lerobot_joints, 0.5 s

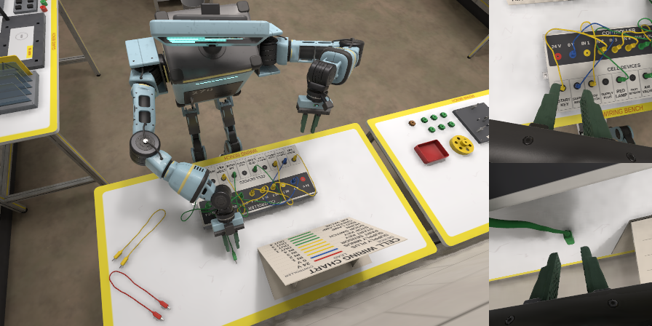R joints 116 16 -107 67 -132 51 75, 755 -107 51, 72 -1 -70, 1 100 0, 28. L joints 139 65 -82 122 -85 87 -141, 474 266 282, 40 -15 -90, -35 -94 0, 28. Torso joints 379. Base. Camera 912 -181 1056, -42 20 -88, 31 95 7
{"right_j1.pos": 116.1, "right_j2.pos": 15.6, "right_j3.pos": -106.6, "right_j4.pos": 66.6, "right_j5.pos": -132.0, "right_j6.pos": 50.8, "right_j7.pos": 74.9, "right_grip.pos": 25, "left_j1.pos": 138.7, "left_j2.pos": 64.5, "left_j3.pos": -81.7, "left_j4.pos": 122.4, "left_j5.pos": -84.7, "left_j6.pos": 87.4, "left_j7.pos": -140.6, "left_grip.pos": 25, "t1.pos": 378.5, "forward.pos": 0.0, "left.pos": 0.0, "turn_left.pos": 0.0}

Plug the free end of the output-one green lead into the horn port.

{"right_j1.pos": 114.2, "right_j2.pos": 14.1, "right_j3.pos": -106.6, "right_j4.pos": 62.0, "right_j5.pos": -131.7, "right_j6.pos": 47.4, "right_j7.pos": 72.3, "right_grip.pos": 25, "left_j1.pos": 138.7, "left_j2.pos": 64.5, "left_j3.pos": -81.7, "left_j4.pos": 122.4, "left_j5.pos": -84.7, "left_j6.pos": 87.4, "left_j7.pos": -140.6, "left_grip.pos": 25, "t1.pos": 378.5, "forward.pos": 0.0, "left.pos": 0.0, "turn_left.pos": 0.0}
